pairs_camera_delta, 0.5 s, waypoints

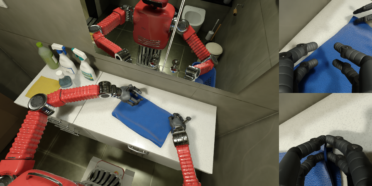R 241 158 933, 15 -31 94, 76 64 9, 0, tips 18 -4 147, 18 5 148, -18 8 145, -18 -9 145. L -5 27 898, 74 19 64, 20 86 -47, 29, tips 18 22 147, 18 -22 146, -18 -22 146, -18 22 146. Camera 922, 5 -49 -87

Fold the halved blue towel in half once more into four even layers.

R: position x=+0 y=+4 z=+7 rotation rx=-0.5 ry=+0.7 rz=-0.4 thumb thumb_x=+0 thumb_y=+26 thumb_z=-16 index index_x=+0 index_y=-38 index_z=-28 middle middle_x=+0 middle_y=-32 middle_z=-20 ring ring_x=+0 ring_y=+32 ring_z=-20 | L: position x=+0 y=+0 z=+0 grip=+1 thumb thumb_x=+0 thumb_y=+0 thumb_z=+0 index index_x=+0 index_y=+0 index_z=+0 middle middle_x=+0 middle_y=+0 middle_z=+0 ring ring_x=+0 ring_y=+0 ring_z=+0
